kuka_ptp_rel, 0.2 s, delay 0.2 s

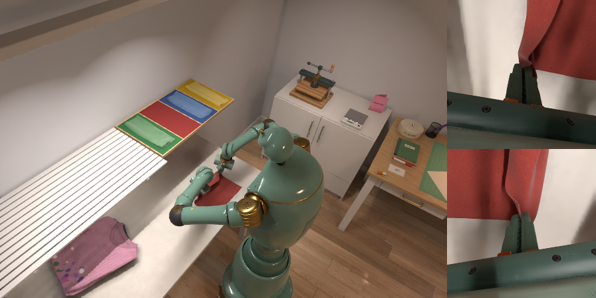R joints 77 36 -92 110 87 -93 -6, 454 -122 851, 18 4 -98, 91 37 18, 3. L joints 77 32 -91 112 83 -97 15, 461 97 865, 28 -5 -96, -95 11 -28, 2. Torso joints 318. Base. Camera -207 962 2302, 37 -61 -70, -81 -58 8

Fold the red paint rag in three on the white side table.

R: PTP_REL {A1 -1.14, A2 0.77, A3 -0.79, A4 3.44, A5 -6.84, A6 -0.82, A7 3.96}
R: GRIP(1.9)
L: PTP_REL {A1 -1.72, A2 0.74, A3 -1.40, A4 4.08, A5 -8.35, A6 -2.25, A7 6.04}
